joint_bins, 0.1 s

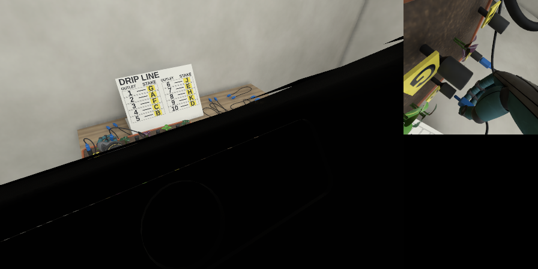R joints 124 -73 112 65 -21 -19 0, 743 240 986, 91 -36 -21, 37 93 -1, 7, tips 13 30 104, 17 50 105, 3 49 105. Torso joints 505. Base. Camera -13 176 1544, 71 -32 -63, -40 -91 0

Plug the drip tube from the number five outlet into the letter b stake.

128 128 128 128 128 128 128 0 128 128 128 128 128 128 128 128 128 128 128 128 128
